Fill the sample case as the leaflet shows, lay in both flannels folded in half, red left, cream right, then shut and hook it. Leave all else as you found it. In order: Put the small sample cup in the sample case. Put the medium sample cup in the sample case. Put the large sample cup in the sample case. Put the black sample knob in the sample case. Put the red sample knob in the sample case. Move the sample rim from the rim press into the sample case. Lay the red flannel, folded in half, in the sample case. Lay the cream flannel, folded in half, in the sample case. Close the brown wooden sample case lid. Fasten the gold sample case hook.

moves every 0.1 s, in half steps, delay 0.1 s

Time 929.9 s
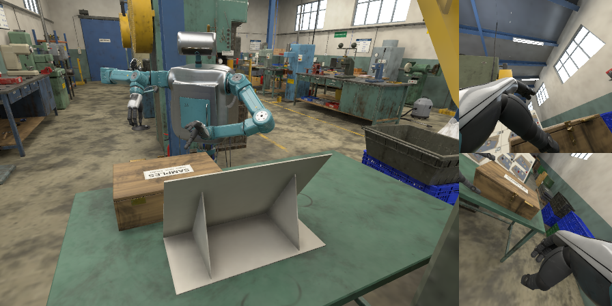C523 R388585547500600500489500401040t515519625i521574625m504574625e331537615 L456588502453528416483590540096t515512623i521394624m504394625e543577537

hold
hold
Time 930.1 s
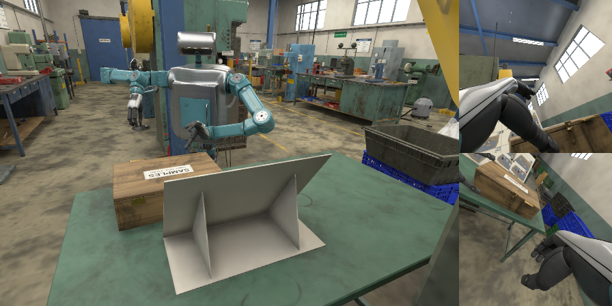C523 R388585547500600500489500401040t515519625i521574625m504574625e331538615 L456588502453528416483590540096t515512623i521394624m504394625e543577537

hold
hold
hold
hold
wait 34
done
